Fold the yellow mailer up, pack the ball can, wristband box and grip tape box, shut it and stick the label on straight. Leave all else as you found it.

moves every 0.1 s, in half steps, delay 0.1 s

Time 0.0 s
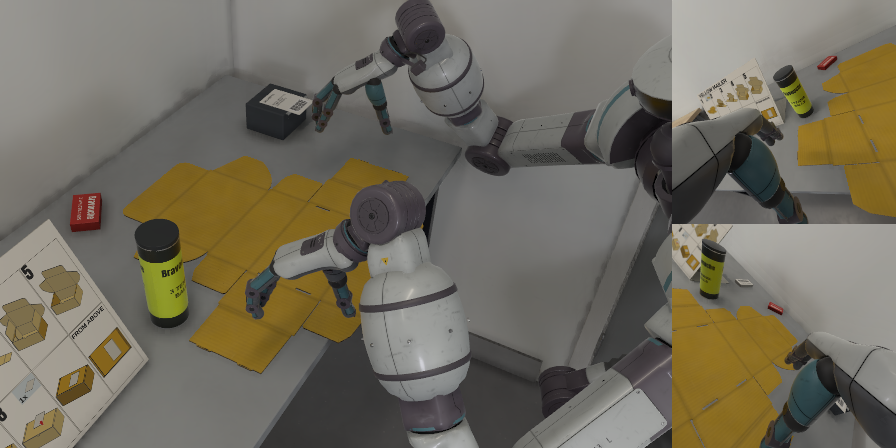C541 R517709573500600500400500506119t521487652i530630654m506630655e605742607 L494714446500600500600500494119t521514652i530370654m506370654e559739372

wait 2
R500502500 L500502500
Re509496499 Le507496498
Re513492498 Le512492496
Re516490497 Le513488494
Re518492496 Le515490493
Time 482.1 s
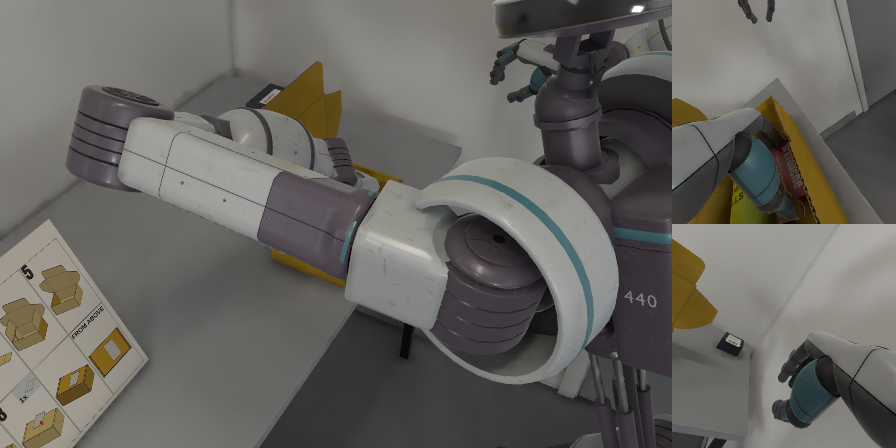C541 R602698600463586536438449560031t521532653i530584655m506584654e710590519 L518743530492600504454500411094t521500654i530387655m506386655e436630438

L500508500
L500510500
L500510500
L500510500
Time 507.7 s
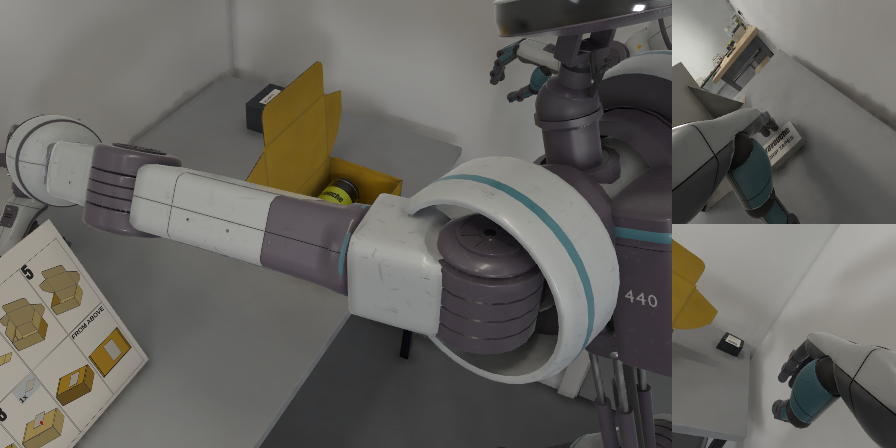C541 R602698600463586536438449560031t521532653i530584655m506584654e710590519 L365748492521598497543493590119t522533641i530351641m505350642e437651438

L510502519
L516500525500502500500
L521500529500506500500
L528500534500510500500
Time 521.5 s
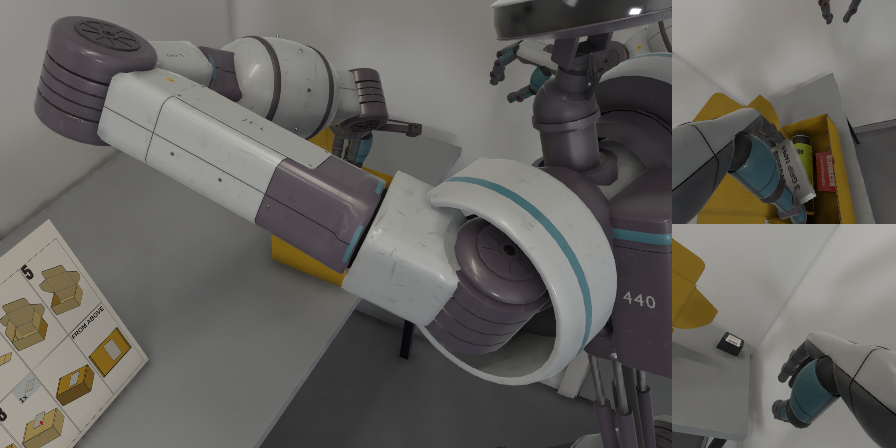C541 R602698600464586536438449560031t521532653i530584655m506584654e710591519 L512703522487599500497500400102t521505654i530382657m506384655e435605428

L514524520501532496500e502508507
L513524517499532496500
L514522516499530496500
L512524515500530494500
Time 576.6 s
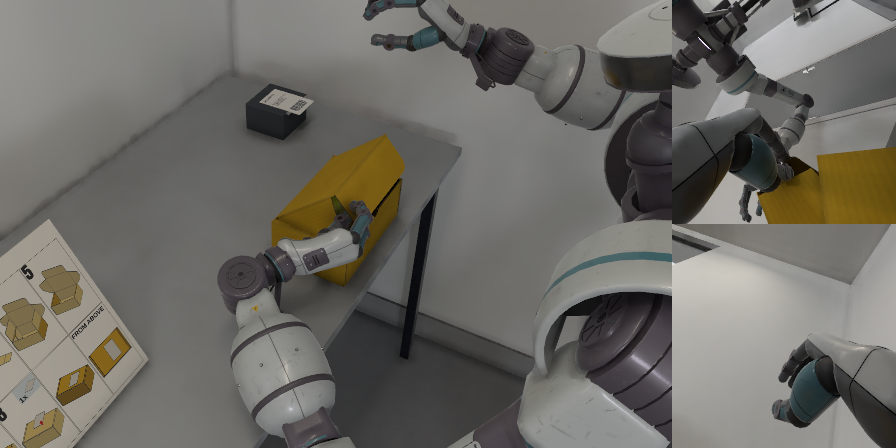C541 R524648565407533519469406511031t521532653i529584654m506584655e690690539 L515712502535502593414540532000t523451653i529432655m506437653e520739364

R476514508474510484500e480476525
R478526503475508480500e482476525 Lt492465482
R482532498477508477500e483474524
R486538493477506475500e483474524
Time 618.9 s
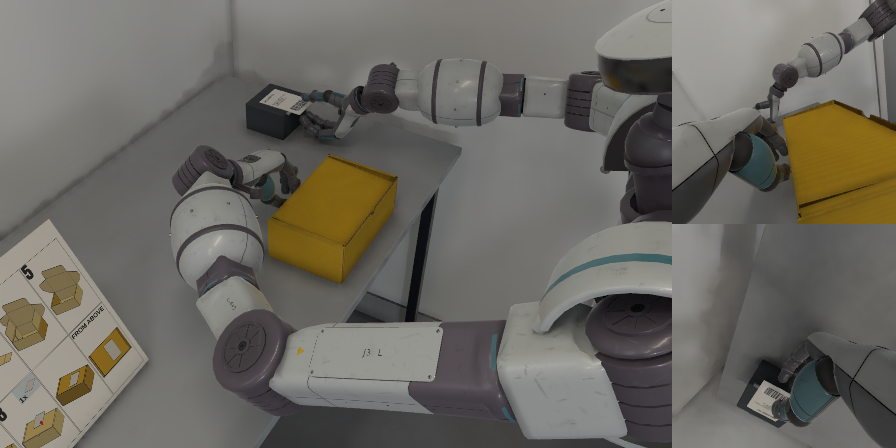C541 R492735631416509554508600496031t522532654i529583654m506584655e636684561 L482734539535591520465533412015t520446650i530411655m506410655e484693400

hold
R500500500
hold
Rt500503500i500499500m500498500
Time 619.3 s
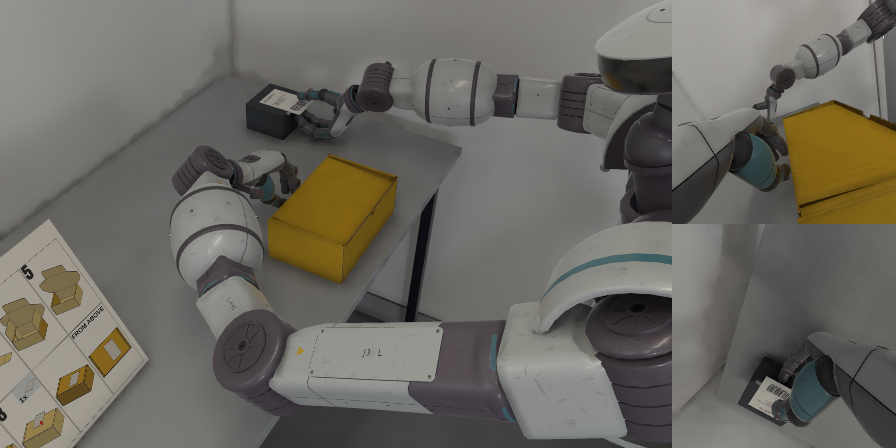C541 R490735632416509554508600496031t522532654i529583654m506584655e634684561 L482734539535591520465533412015t520446650i530411655m506410655e484693401

Rt500507500i500496500m500495500
Rm500495500
Rt500506500i500495500m500495500
Rt500506500i500495500m500495500
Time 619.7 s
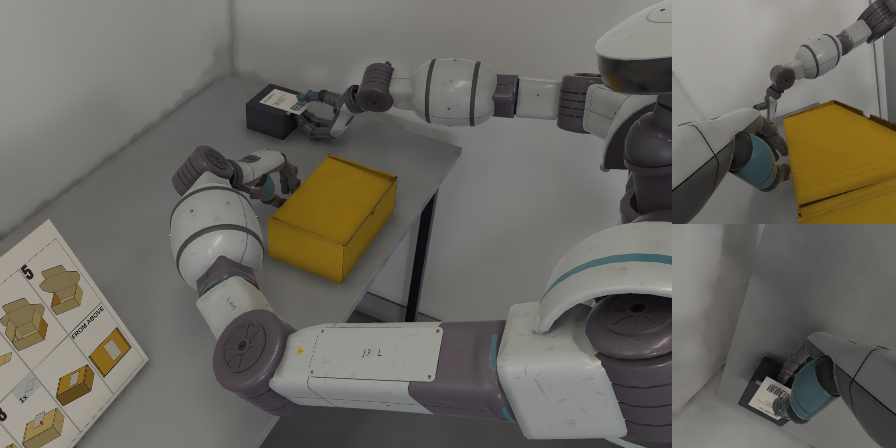C541 R490735633416509554508600496022t522537654i529580654m506580655e634684561 L482734539535591520465533412015t520446650i530411655m506410655e484693400

Rt500505500i500495500m500495500
Rt499506500i500495500m500495500
Rt499506500i500495500m500495500
Rt500506500i500495500m500495500
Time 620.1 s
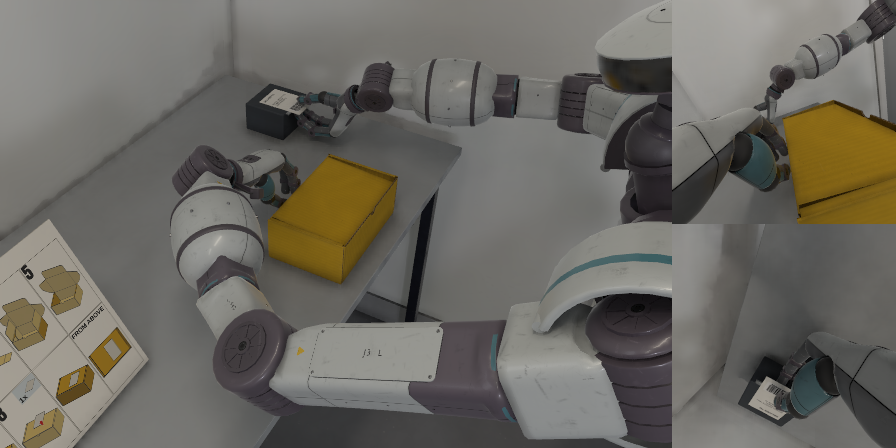C541 R490735632416509554508600496010t522543654i529575655m506574655e634684561 L482734539535591520465533412015t520446650i530411655m506410655e484693401

Rt500506499i500495500m500495500
Ri500495500m500494500
Ri500495500m500495500
Rt500504499i500498499m500499499
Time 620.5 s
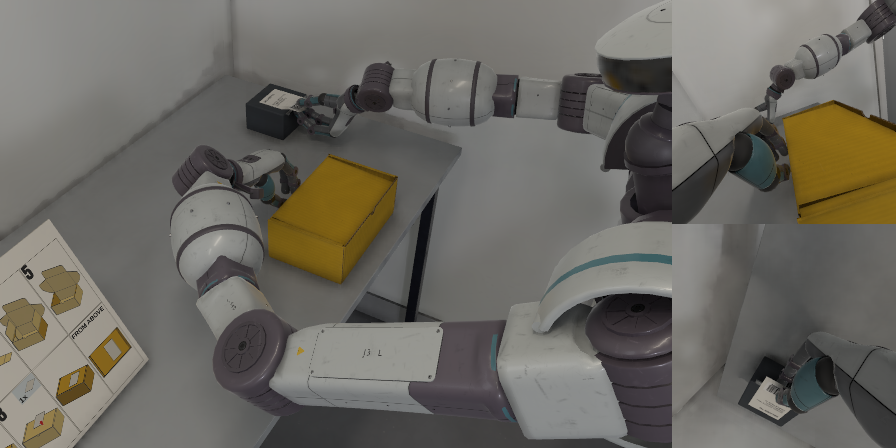C541 R490735632416509554508600496000t521550653i529569655m506568655e634684561 L482734539535591520465533412015t520446650i530411655m506410655e484693401

Rt501512496i500494497m500498498
Rt502520492i500490495m501496497
Rt503525490i500485494m501493496
R500494500496500494500t505534483i499478489m501489494
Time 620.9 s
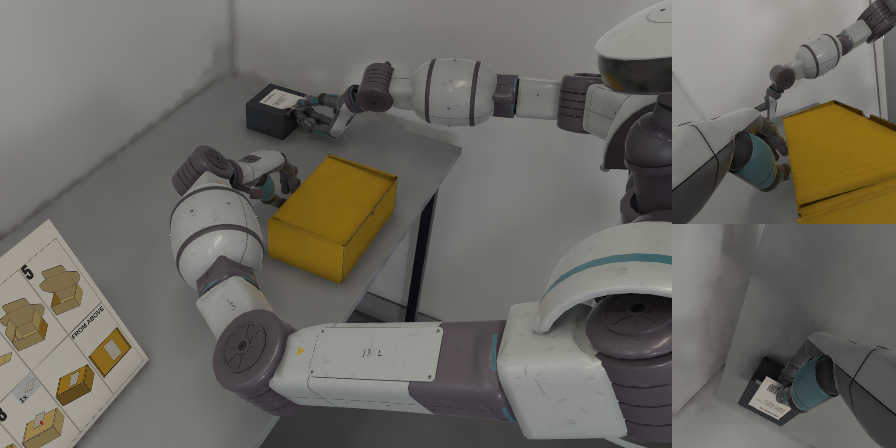C541 R490735633416509554508600496000t522552653i530568654m506567654e634684561 L482734539535591520465533412015t520446650i530411655m506410655e484693400

R500488500492500487500t505534483i499476489m501488494
R499484502493500485500t504535482i497476488
R497482503493500485500m501486493
R495482502493500485500m500484492
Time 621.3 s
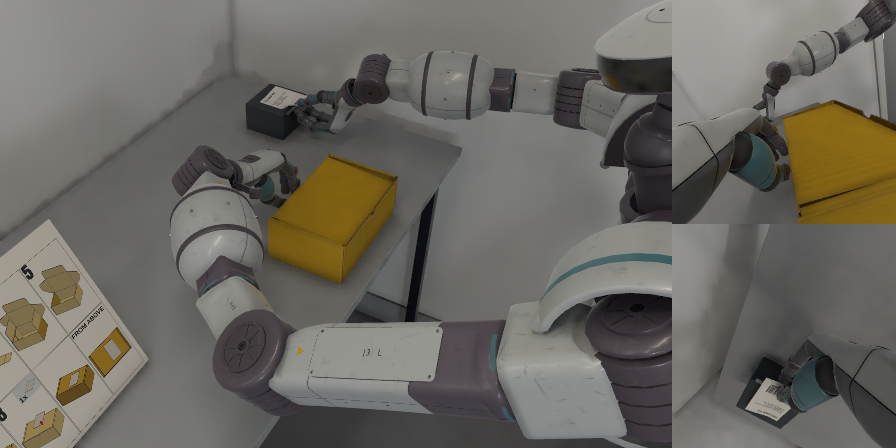C541 R490734632417517553515598492000t521554652i529567654m506569655e631682562 L482734539535591520465533412015t520446650i530411655m506410655e484693400

R500500500500500500500t504533483m500483491
R501504498
Rt507529485m503482490
hold
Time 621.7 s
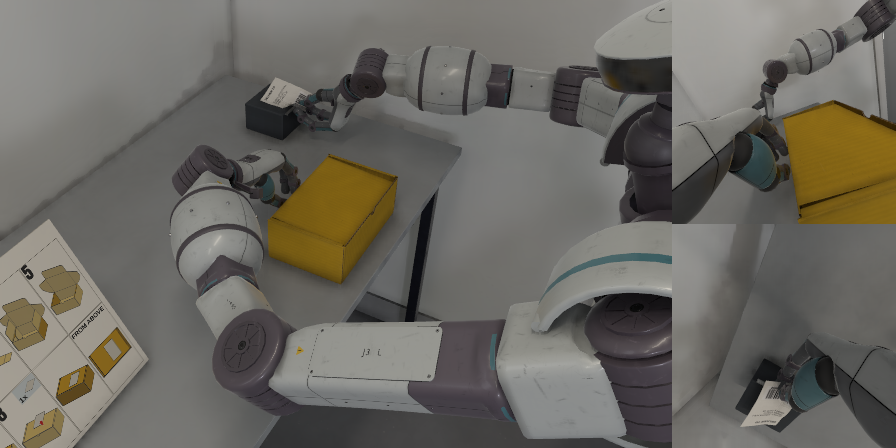C541 R490733633418521553519598491000t519557651i532566654m504569656e630681563 L482734539535591520465533412015t520446650i530411655m506410655e484693401

hold
Rt509528486m501482489
Rt509527487i496479490m500483491
Rt504513495i498491496m499491496
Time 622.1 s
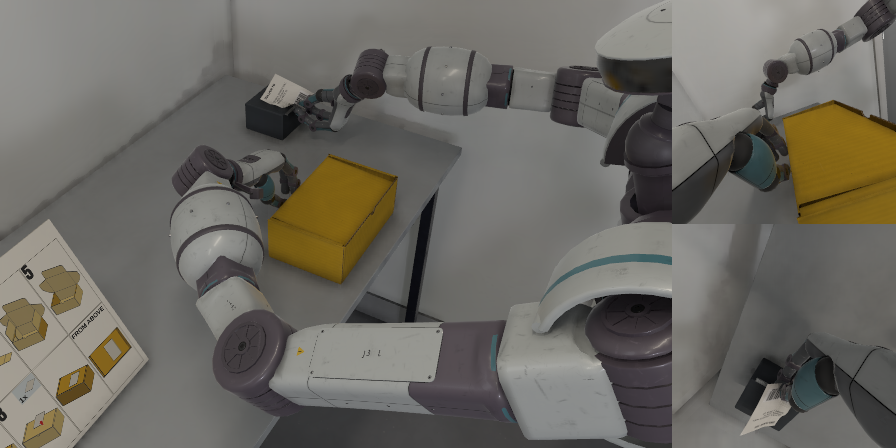C541 R490733632417520553518598491000t519558650i532564653m508569656e630681563 L482734539535591520465533412015t520446650i530411655m506410655e484693400

Rt499500500i500501500m499500500
Rt499499500m500503501
Ri500501500m500504501
Rt500499500i500501500
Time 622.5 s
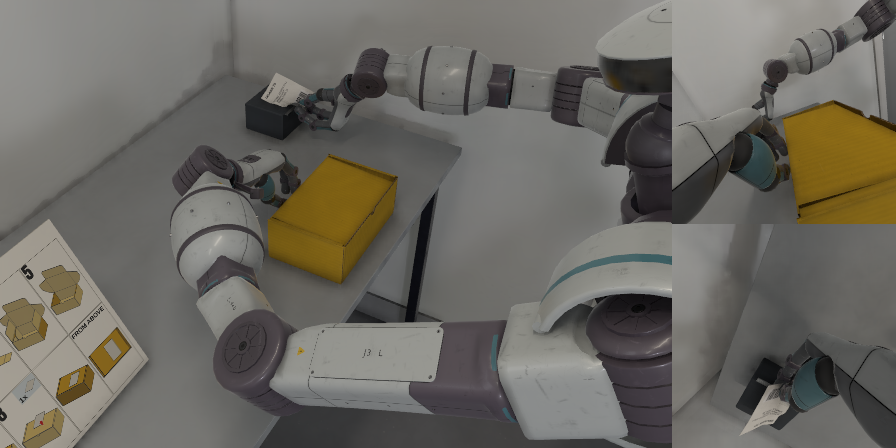C541 R490733632417520553518598491000t519557651i533566653m507568655e630681563 L482734539535591520465533412015t520446650i530411655m506410655e484693401

Rt500498500i500502500m500503500
Rt501493500i500506500m501506499
Rt502485501i500513500m500508498
Rt503480502i498518501m500511498
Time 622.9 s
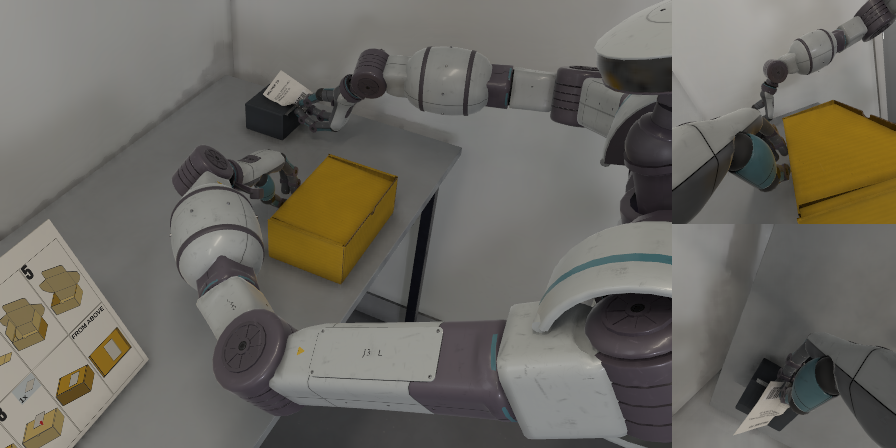C541 R490733632418521553518598491000t518554651i533568653m507573656e630681563 L482734539535591520465533412015t520446650i530411655m506410655e484693401

Rt502484502i498520501m499512498
Ri496513501m499509499
Ri498501501
Ri500495500
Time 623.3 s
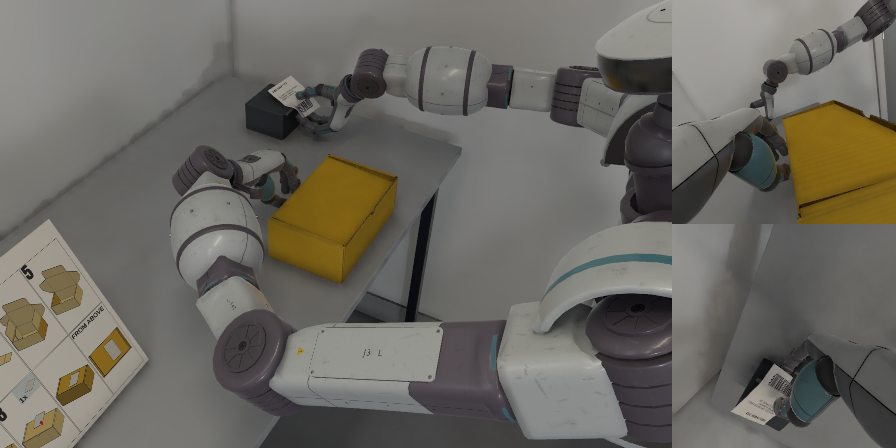C541 R490733632418521553518598491033t521535653i530589654m506587653e630681563 L482734539535591520465533412015t520446650i530411655m506410655e484693400

Ri501493500m499500500
Rm500498501
Rm500497501
Rm500496501
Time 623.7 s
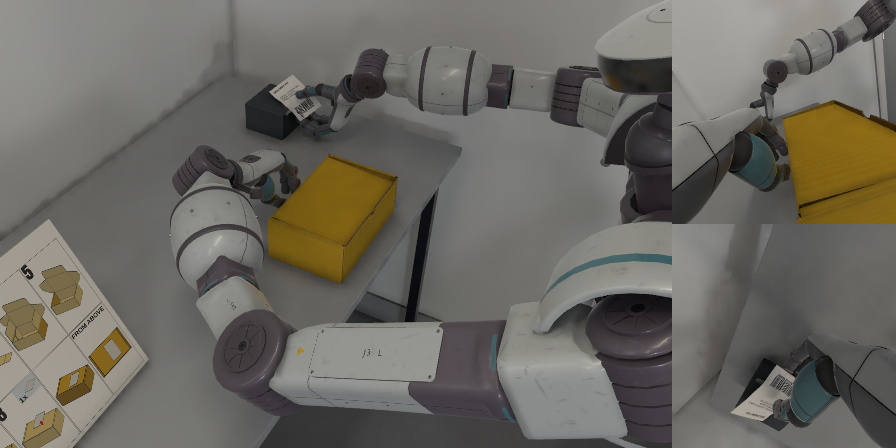C541 R490733632418521553518598491032t521533653i530583655m505588653e630681563 L482734539535591520465533412015t520446650i530411655m506410655e484693400

hold
Rm500497500
hold
Rm500498500
